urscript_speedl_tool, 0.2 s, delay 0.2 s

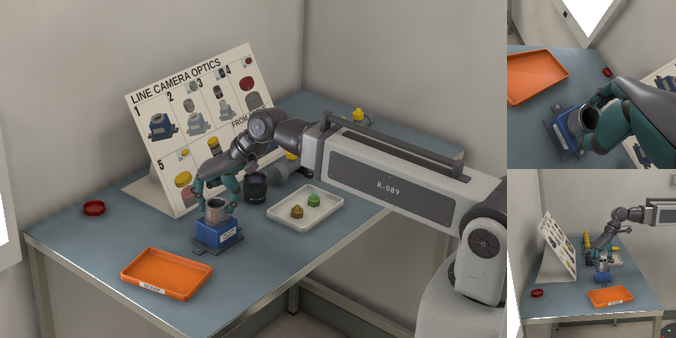R -75 987 1519, 0 100 0, -97 0 23, 43, tips 15 15 122, 24 73 123, 6 73 123, -8 29 64, -17 31 57. Camera 1079, 0 51 86, 100 -1 0

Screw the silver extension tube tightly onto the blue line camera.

speedl(in_tool([-0.001, 0.000, -0.004, 0.00, -0.01, 0.69]), a=5)
rq_move(178)
set_thumb([0.000, 0.000, 0.000])
set_index([0.000, 0.000, 0.000])
set_middle([0.000, 0.000, 0.000])
set_ring([0.000, 0.000, 0.000])
set_little([0.000, 0.000, 0.000])
